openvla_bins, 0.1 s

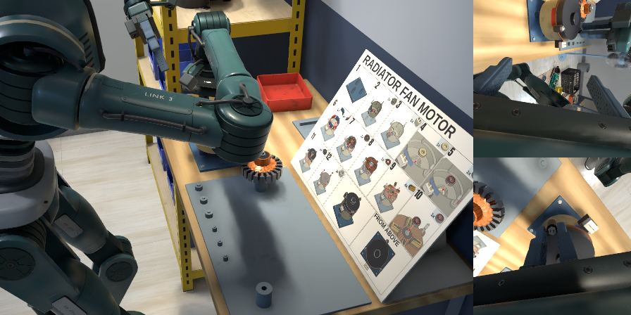R -52 -76 1127, -2 82 57, -96 -18 22, 16. L -185 -243 1270, 40 89 -23, -4 -24 -97, 110. Base. Camera 711, 1 -82 -57

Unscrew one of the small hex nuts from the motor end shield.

128 128 128 128 128 128 26 128 128 128 128 128 128 255 128 128 128
